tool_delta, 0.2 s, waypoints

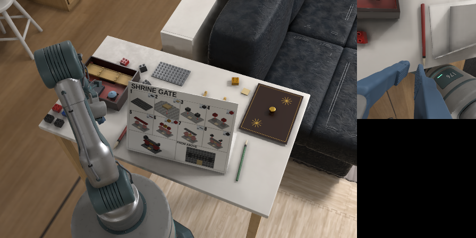R -402 1261 872, 21 95 -22, 66 -30 -69, 18. Base. Camera 1376, -6 82 56, 100 7 0

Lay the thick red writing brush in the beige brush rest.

R499531523498510473500
